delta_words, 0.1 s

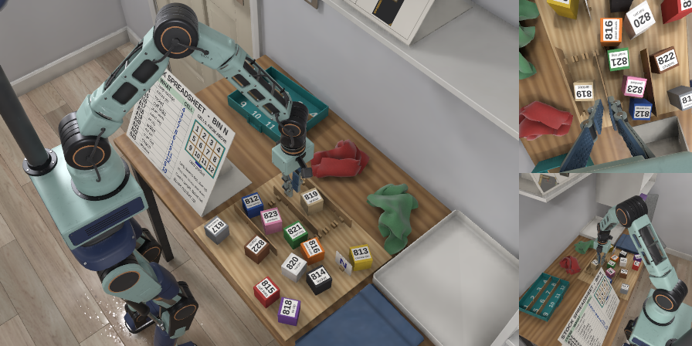R 39 1327 937, 0 100 0, -79 0 -62, 14. Base. Camera 2251, -3 80 60, 100 4 0

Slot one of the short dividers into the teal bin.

R right 1 down 19 near 5 tipaway 0
